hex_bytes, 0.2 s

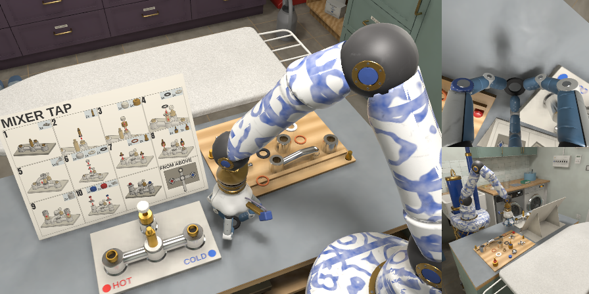R 5 827 525, 0 100 0, -94 0 -33, 31, tips 0 -24 133, 20 12 133, -20 11 133. Base. Camera 853, -2 73 68, 100 3 0

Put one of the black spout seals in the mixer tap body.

8047FE7FB800800800E3E800800800800800800800800800800800800
